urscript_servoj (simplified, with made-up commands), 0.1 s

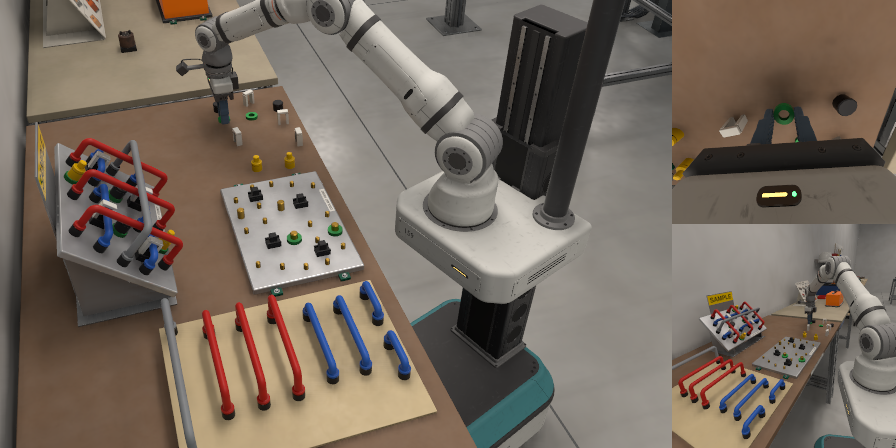R joints 70 49 70 0 61 -50, 290 -627 32, 0 0 -100, -34 -94 0, 29. Torso joints 453. Base. Camera 1025 783 978, -47 -60 -64, -79 62 0
servoj([1.2190, 0.8508, 1.2259, 0.0019, 1.0644, -0.8687])
rq_move(188)
set_torso([0.453])
set_base([0.000, 0.000, 0.0000])

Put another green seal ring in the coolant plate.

servoj([1.1808, 0.7322, 1.3880, 0.0019, 1.0226, -0.8309])
rq_move(190)
set_base([0.000, 0.000, -0.0001])
